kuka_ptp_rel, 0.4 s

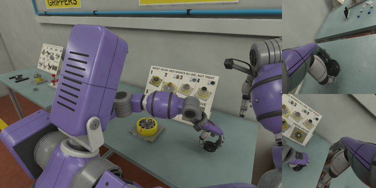R joints 155 61 -75 87 -94 99 -154, 527 -340 1170, 0 0 -100, 100 0 0, 96, tips 15 -12 123, 21 106 124, 4 106 125, -13 107 122. L joints 129 -13 -88 60 78 -59 26, 552 -261 919, 0 0 -100, -63 78 0, 49, tips 15 -14 124, 24 -79 125, 6 -78 125, -10 -41 61. Torso joints 305. Base. Camera -48 -334 1463, 71 53 -47, 59 -81 -2

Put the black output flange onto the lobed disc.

R: PTP_REL {A1 -0.25, A2 0.18, A3 -0.07, A4 0.17, A5 -0.01, A6 -0.23, A7 0.01}
L: PTP_REL {A1 4.28, A2 12.83, A3 0.72, A4 16.80, A5 0.16, A6 -3.99, A7 8.37}
L: GRIP(34.7)
L: SET_ring({ring_x 0.0, ring_y -0.5, ring_z -1.6})
SET_torso({t1 1.6})
